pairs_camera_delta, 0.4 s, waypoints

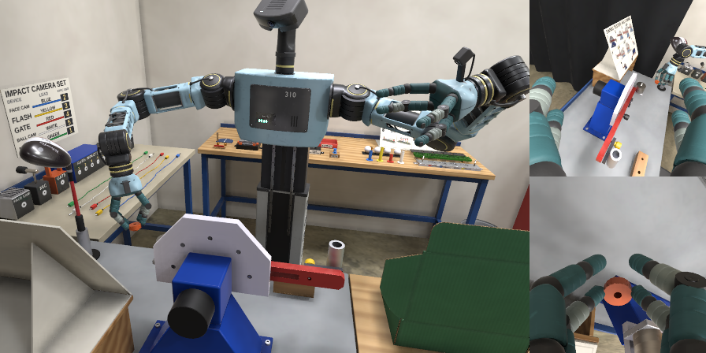R -369 124 956, 12 96 24, 88 -22 43, 20, tips 18 -18 131, 19 18 131, -19 21 132, -19 -21 132. L 251 -112 627, -95 31 -7, -24 -56 79, 112, tips 18 66 131, 19 -66 131, -19 -66 131, -19 66 131. Base. Camera 1513, 4 -92 -39

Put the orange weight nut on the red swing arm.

R: position x=+65 y=-41 z=-94 rotation rx=+5.6 ry=-15.4 rz=-8.8 grip=+1 thumb thumb_x=+0 thumb_y=+0 thumb_z=+0 index index_x=+0 index_y=+0 index_z=+0 middle middle_x=+0 middle_y=-13 middle_z=-4 ring ring_x=+0 ring_y=+12 ring_z=-4 | L: position x=+0 y=+1 z=-1 rotation rx=+0.0 ry=+0.0 rz=+0.1 thumb thumb_x=+0 thumb_y=+0 thumb_z=+0 index index_x=+0 index_y=+0 index_z=-1 middle middle_x=+0 middle_y=-1 middle_z=+0 ring ring_x=+0 ring_y=+0 ring_z=+0 | base forward=+0 left=+0 turn_left=+0.0
